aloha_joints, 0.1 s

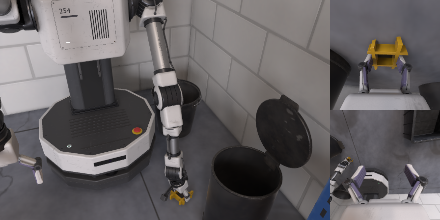R joints 124 0 67 0 -57 0, 679 -248 619, 0 0 -100, 0 -100 0, 96. L joints 48 -1 33 -38 -26 -30, 409 290 19, -11 25 -96, -92 -40 0, 57. Torso joints 290. Camera 1146 -89 1101, -75 29 -59, 35 94 1
[0.830, -0.021, 0.582, -0.657, -0.450, -0.519, 0.59, 2.163, 0.000, 1.174, 0.000, -0.987, 0.000, 1.00, 0.290]

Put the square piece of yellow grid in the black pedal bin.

[0.842, -0.021, 0.605, -0.667, -0.443, -0.507, 0.50, 2.163, 0.000, 1.174, 0.000, -0.987, 0.000, 1.00, 0.290]
